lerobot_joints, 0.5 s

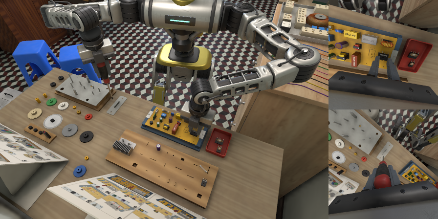R joints 91 67 -72 128 -77 105 -154, 327 -249 188, 0 0 -100, -61 79 0, 29. L joints 91 37 -103 108 86 -78 59, 408 125 37, 0 0 -100, 21 98 0, 21. Torso joints 374. Base. Camera 838 124 673, -61 -17 -77, -24 97 -2
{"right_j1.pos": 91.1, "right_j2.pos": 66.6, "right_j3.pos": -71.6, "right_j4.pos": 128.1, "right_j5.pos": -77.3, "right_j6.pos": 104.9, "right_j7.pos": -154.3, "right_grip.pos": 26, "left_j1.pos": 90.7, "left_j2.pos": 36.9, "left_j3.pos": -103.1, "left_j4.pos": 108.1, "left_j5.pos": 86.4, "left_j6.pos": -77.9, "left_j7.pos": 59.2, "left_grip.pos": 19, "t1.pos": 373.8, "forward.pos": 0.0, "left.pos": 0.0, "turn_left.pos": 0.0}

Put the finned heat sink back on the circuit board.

{"right_j1.pos": 90.4, "right_j2.pos": 66.5, "right_j3.pos": -70.7, "right_j4.pos": 128.0, "right_j5.pos": -77.3, "right_j6.pos": 105.3, "right_j7.pos": -154.2, "right_grip.pos": 0, "left_j1.pos": 89.7, "left_j2.pos": 34.9, "left_j3.pos": -100.7, "left_j4.pos": 93.5, "left_j5.pos": 89.0, "left_j6.pos": -79.4, "left_j7.pos": 46.4, "left_grip.pos": 19, "t1.pos": 373.2, "forward.pos": 0.1, "left.pos": 0.0, "turn_left.pos": 0.0}
